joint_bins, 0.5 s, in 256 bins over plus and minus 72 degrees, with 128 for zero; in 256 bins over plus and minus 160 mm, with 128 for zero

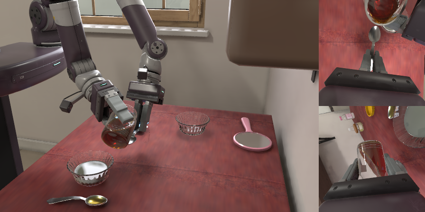R joints -27 17 64 89 66 -59 -94, 481 -173 139, 73 -51 -46, -31 35 -89, 69. L joints -17 46 24 77 53 39 57, 479 -57 88, -6 -51 -86, -99 10 1, 12. Torso joints 688. Camera 730 -759 448, -25 90 -37, 96 27 0

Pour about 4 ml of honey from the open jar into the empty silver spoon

128 128 128 128 128 128 128 161 128 128 128 128 128 128 128 0 128
